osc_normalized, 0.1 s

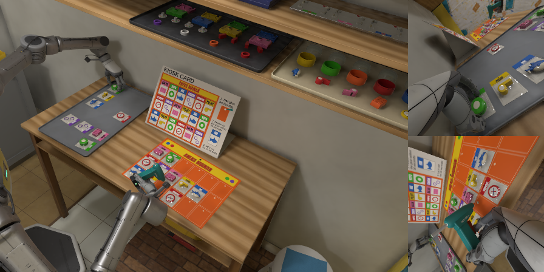R 553 -194 90, -13 99 0, 48 6 -88, 29, tips 13 20 137, 28 73 139, 5 58 127, -13 61 125. L 695 537 22, 0 0 -100, -49 87 0, 52, tips 13 -17 134, 26 -85 135, 7 -85 135, -11 -43 71. Base. Camera 282 -952 1063, 43 60 -68, 86 -51 9

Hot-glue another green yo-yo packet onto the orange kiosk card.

[0.000, 0.000, 0.000, 0.000, 0.000, 0.000, 0.73, 0.000, 0.000, 0.000, 0.000, 0.000, 0.000, 0.000, 0.000, 0.000, 0.000, 0.000, 0.000, -0.001, -0.002, -0.003, 0.000, 0.000, 0.000, 0.26, 0.000, 0.000, 0.000, 0.000, 0.006, 0.000, 0.000, 0.000, 0.000, 0.000, 0.000, 0.000, 0.000, 0.000, 0.000]
